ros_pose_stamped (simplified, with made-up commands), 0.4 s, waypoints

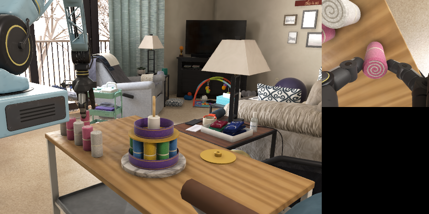R 619 439 94, 0 0 -100, 71 71 0, 38, tips 0 -32 176, 30 106 172, 0 29 178, -30 108 170. Camera -226 -736 473, 75 61 -24, 64 -77 1
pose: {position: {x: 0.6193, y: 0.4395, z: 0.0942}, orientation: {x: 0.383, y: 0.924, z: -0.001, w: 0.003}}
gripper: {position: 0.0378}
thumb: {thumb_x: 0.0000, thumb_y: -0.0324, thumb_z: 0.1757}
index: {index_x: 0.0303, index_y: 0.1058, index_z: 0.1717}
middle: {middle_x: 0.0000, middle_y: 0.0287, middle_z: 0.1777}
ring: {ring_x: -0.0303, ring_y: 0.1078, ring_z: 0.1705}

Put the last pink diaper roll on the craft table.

pose: {position: {x: 0.6196, y: 0.4396, z: 0.0944}, orientation: {x: 0.383, y: 0.924, z: 0.000, w: 0.002}}
gripper: {position: 0.0410}
thumb: {thumb_x: 0.0000, thumb_y: -0.0344, thumb_z: 0.1757}
index: {index_x: 0.0303, index_y: 0.1055, index_z: 0.1728}
middle: {middle_x: 0.0000, middle_y: 0.0297, middle_z: 0.1777}
ring: {ring_x: -0.0303, ring_y: 0.1086, ring_z: 0.1698}
